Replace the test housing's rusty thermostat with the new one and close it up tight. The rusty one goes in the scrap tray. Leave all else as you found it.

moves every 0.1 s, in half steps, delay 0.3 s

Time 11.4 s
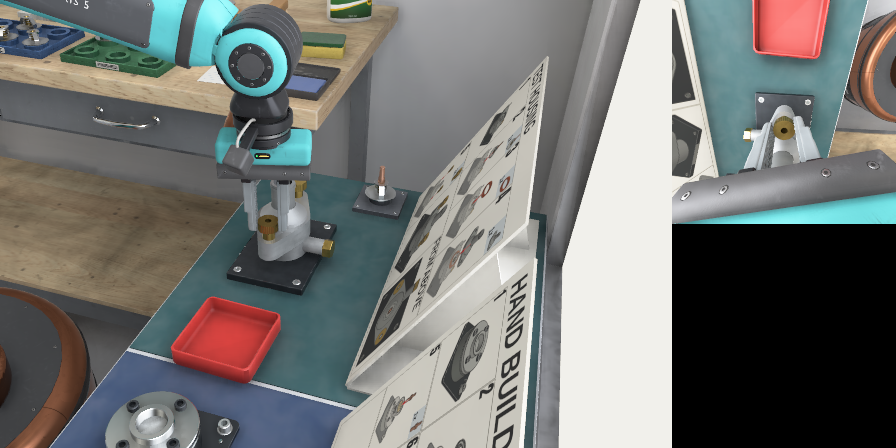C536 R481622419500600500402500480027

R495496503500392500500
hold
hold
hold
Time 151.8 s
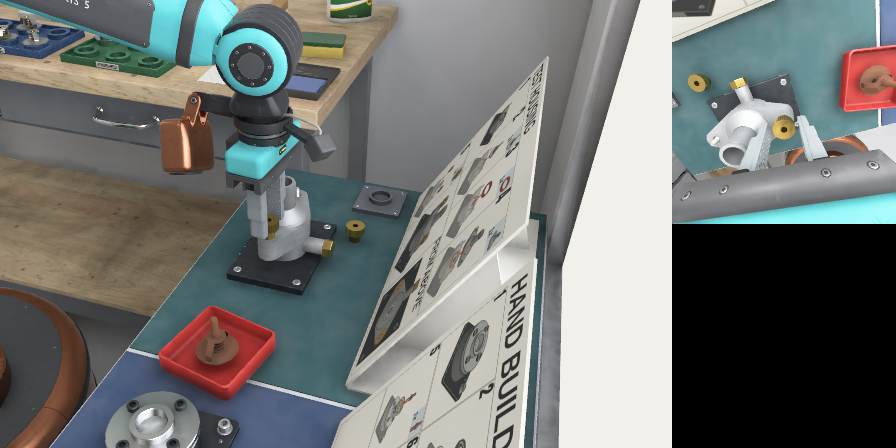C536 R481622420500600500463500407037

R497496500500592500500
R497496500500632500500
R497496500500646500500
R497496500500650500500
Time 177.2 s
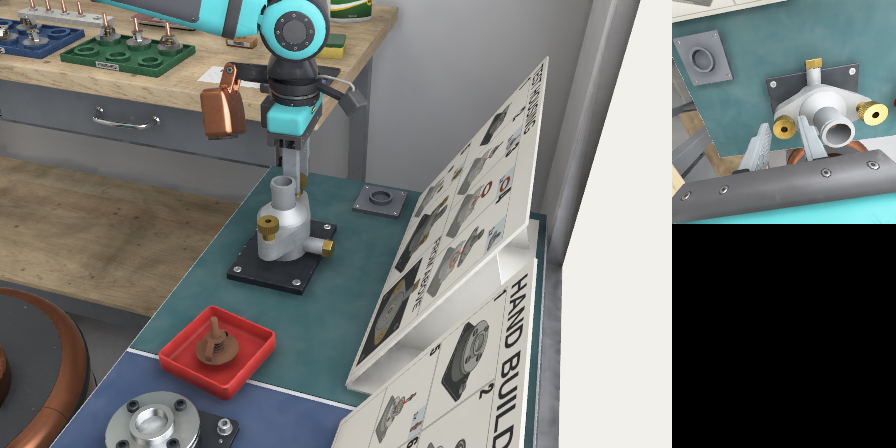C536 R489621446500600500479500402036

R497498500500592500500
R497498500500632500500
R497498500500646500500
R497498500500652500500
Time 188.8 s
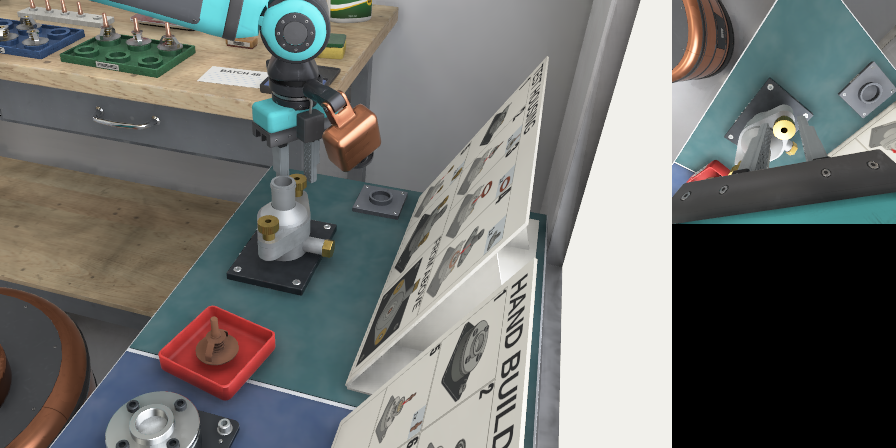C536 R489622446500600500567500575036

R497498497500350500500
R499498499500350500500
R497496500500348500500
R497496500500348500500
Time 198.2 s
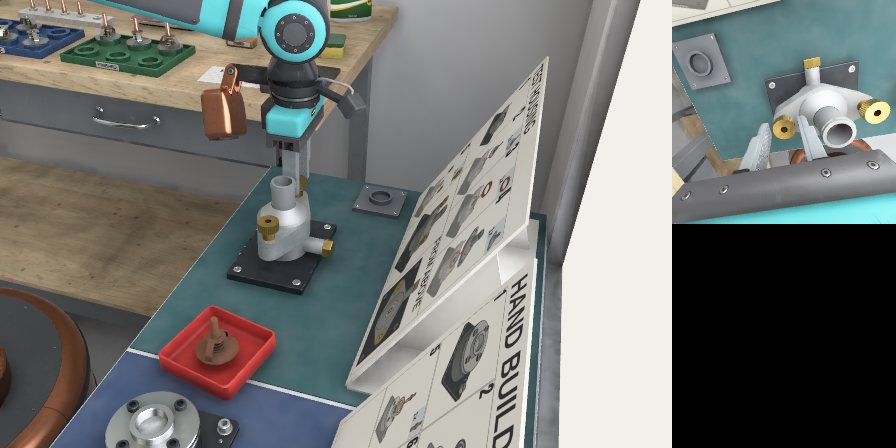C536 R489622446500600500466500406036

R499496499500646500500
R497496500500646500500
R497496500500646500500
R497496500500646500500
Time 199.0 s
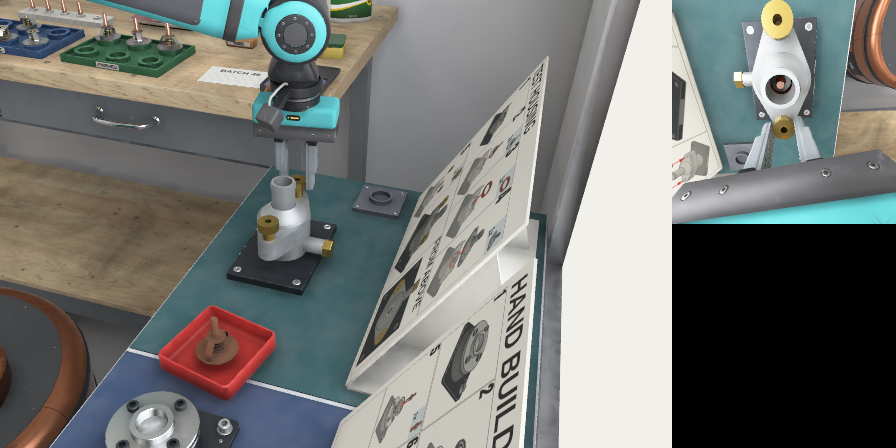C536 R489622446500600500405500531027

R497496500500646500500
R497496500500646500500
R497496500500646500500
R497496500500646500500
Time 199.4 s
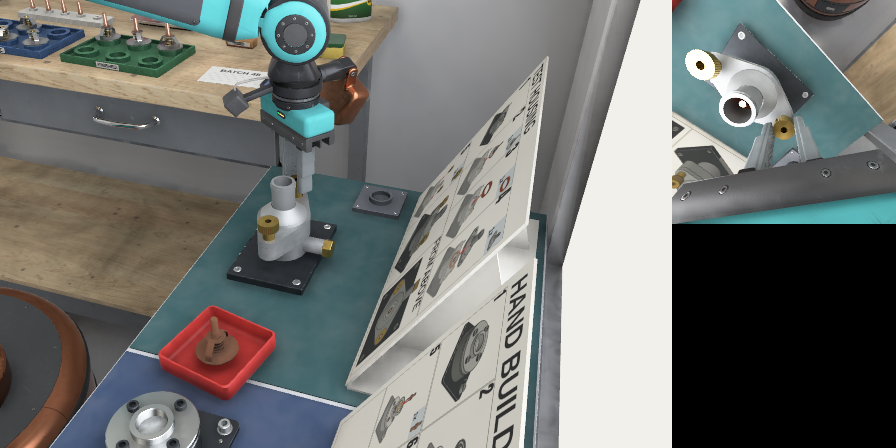C536 R489622446500600500455500589027

R496496499500646500500
R496496499500646500500
R496496499500642500500
R496496499500624500500
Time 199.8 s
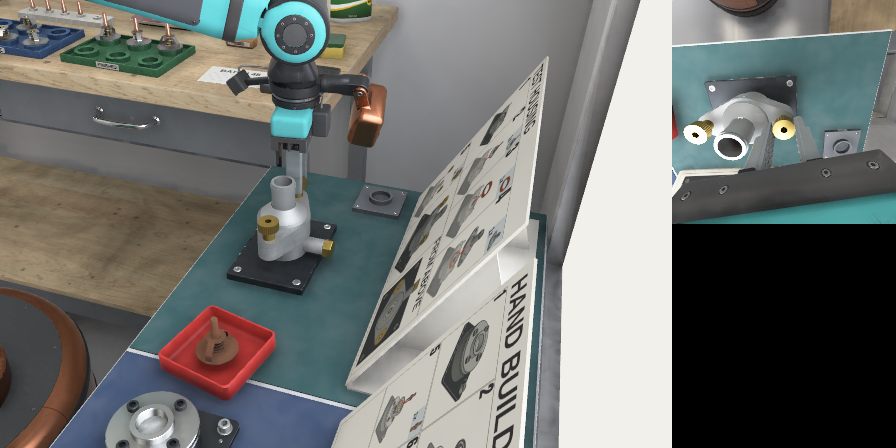C536 R489622446500600500532500595027

R497496500500602500500
R497496500500586500500
R497496500500578500500
R497496500500576500500
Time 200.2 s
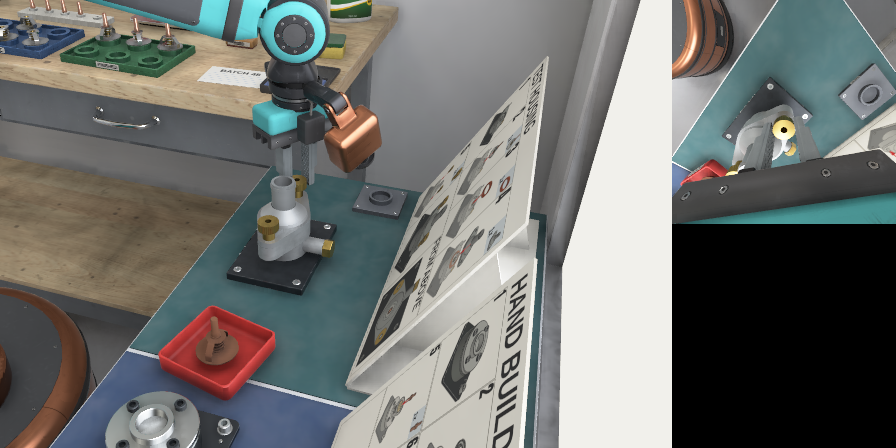C536 R489622446500600500587500549027

R497496500500572500500
R499496499500552500500
R497496497500530500500
hold
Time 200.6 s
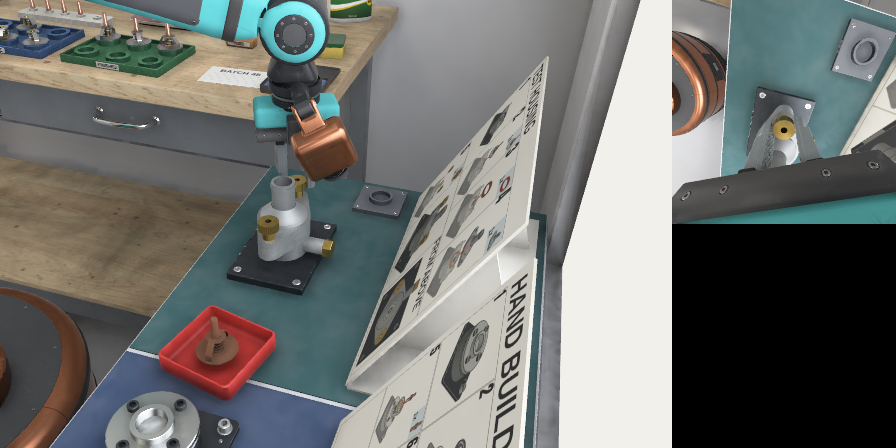C536 R489622446500600500600500508027

hold
hold
hold
R496496499500520500500
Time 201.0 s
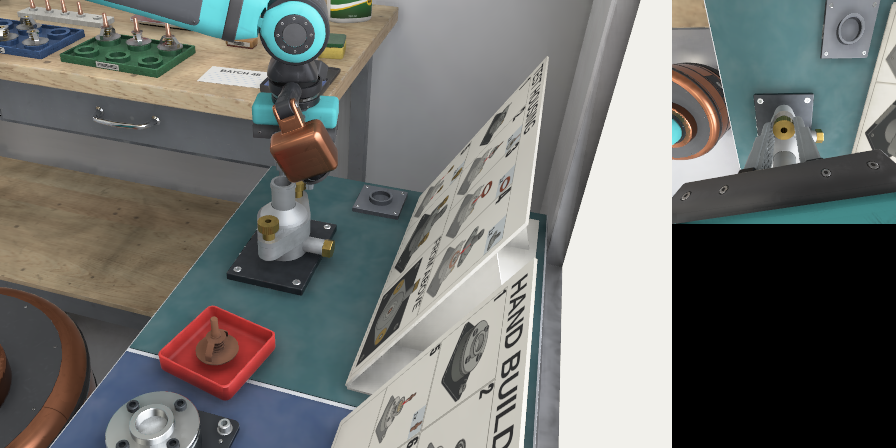C536 R489622446500600500600500491027

R496496499500538500500
R496496499500554500500
R497496500500560500500
R497496500500562500500
R497496500500560500500
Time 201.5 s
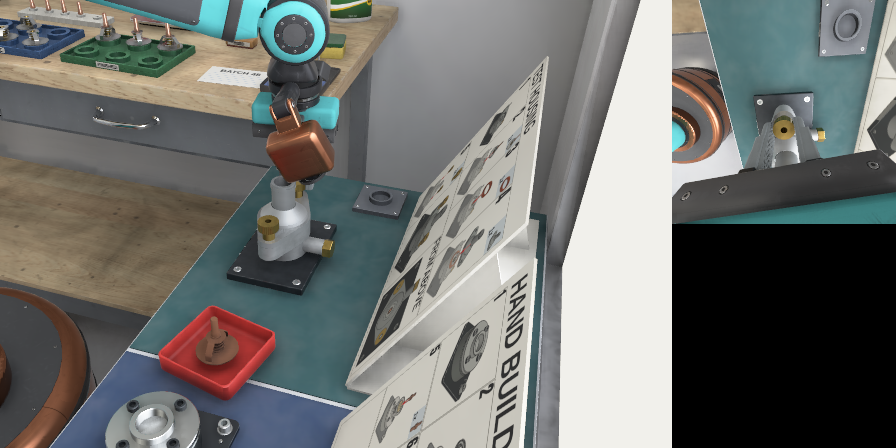C536 R489622446501600500598499481027

R497496500500544500500
hold
hold
hold
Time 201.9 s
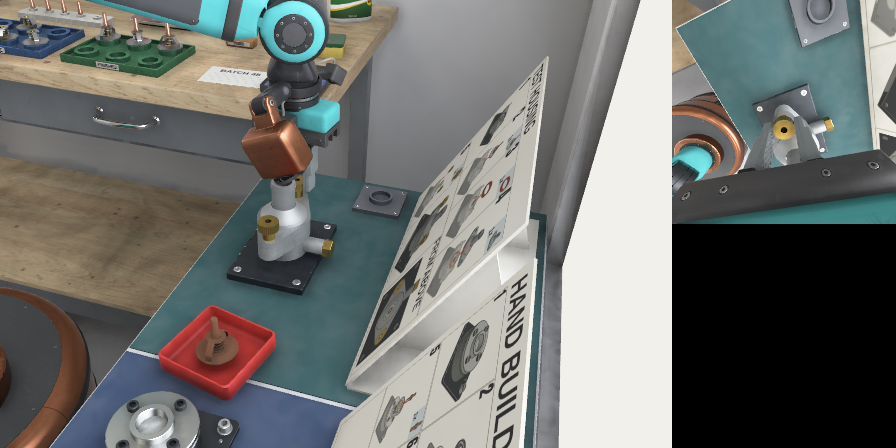C536 R489622446501600500588499452028

hold
hold
R496496499500502500514
R496496499500502500513
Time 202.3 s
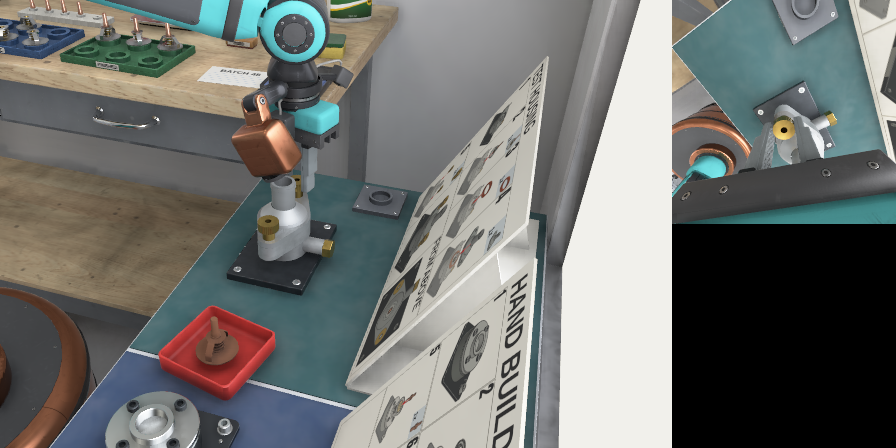C536 R489622446501600500584499446027

hold
R499498499
hold
hold
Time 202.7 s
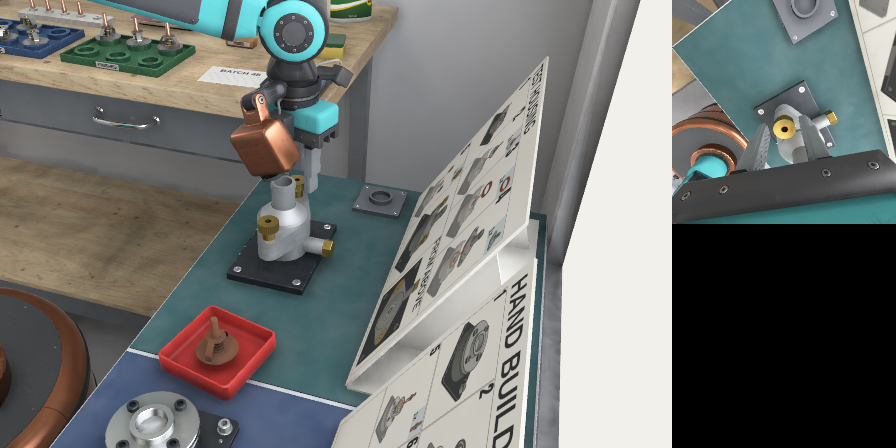C536 R489622446500600500584499445040

R497474497
R494446497
R485410502
R471388509
R446384519
R424392525
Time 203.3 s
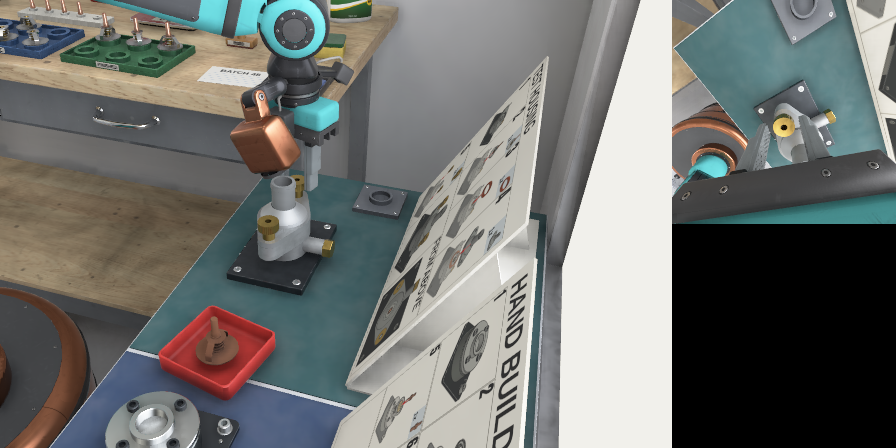C536 R489618446500600500584499445040

R415414526
R419434521
R443460513501500501500
hold
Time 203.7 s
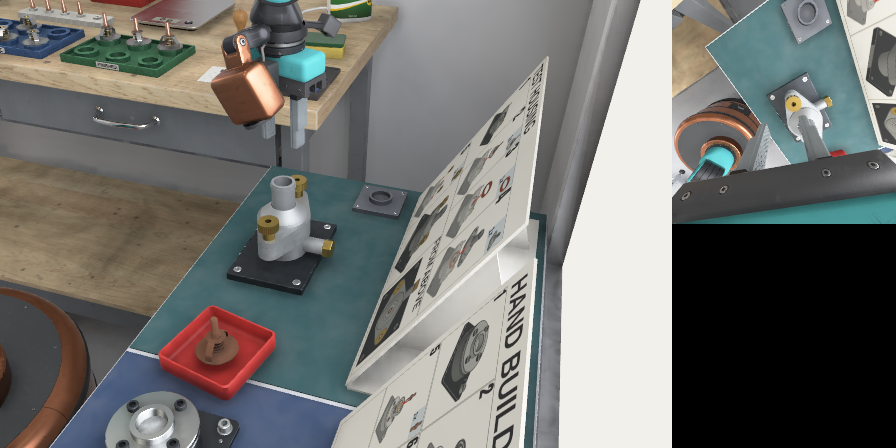C536 R481601449501600500584499445040

hold
hold
hold
hold
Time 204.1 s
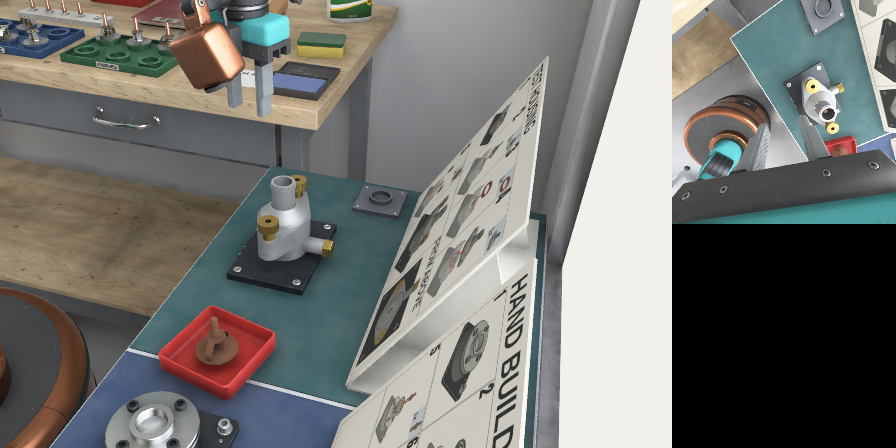C536 R473595451501600500584499445040

hold
hold
hold
hold
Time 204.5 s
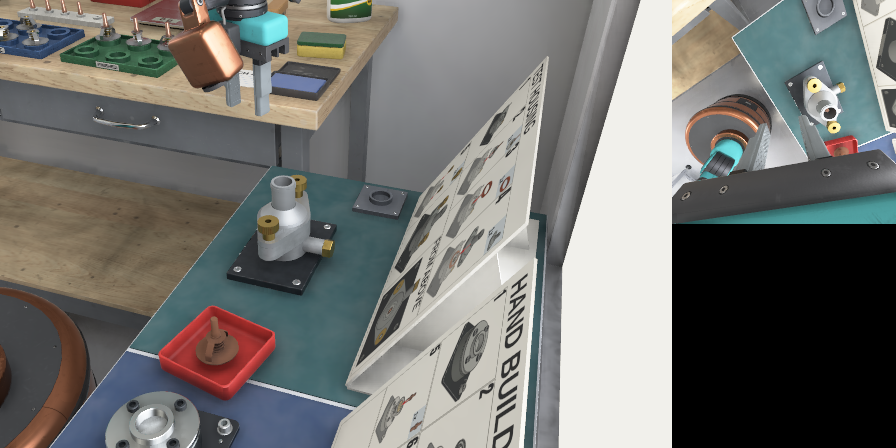C536 R472595451500600500584500445040

hold
hold
hold
hold
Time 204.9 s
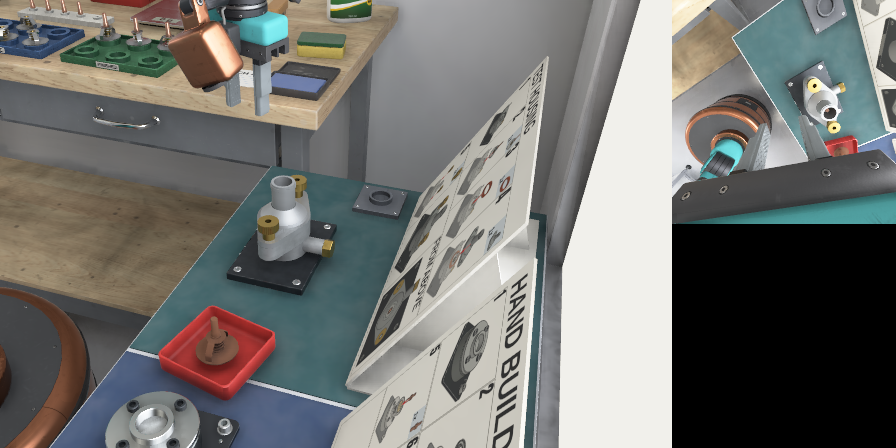C536 R473595451500600500584500445040

done
